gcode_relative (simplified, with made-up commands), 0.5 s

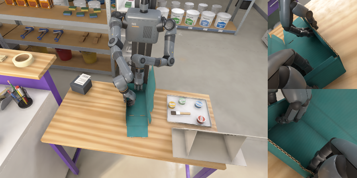R 682 -32 845, 3 -26 -96, -14 95 -26, 5, tips 17 31 124, 24 54 125, 6 52 125, -13 56 121. L 525 15 843, -17 -3 -99, -97 -14 17, 6, tips 16 -38 121, 25 -60 124, 6 -61 124, -14 -62 119. Base. Camera 1391 76 1752, -68 -6 -73, -13 99 3

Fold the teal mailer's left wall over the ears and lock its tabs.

T1 G91 G1 X0.0 Y0.0 Z0.0 A0.0 B0.0 C0.0 S4.4
T1 M100 (ring) -0.1 1.3 0.0
T2 G91 G1 X0.0 Y-0.6 Z-3.6 A0.0 B0.0 C0.0 S0.0
T2 M100 (index) -0.1 1.4 0.0
T2 M100 (middle) 0.0 2.5 -1.5
T2 M100 (ring) 0.1 1.0 0.0
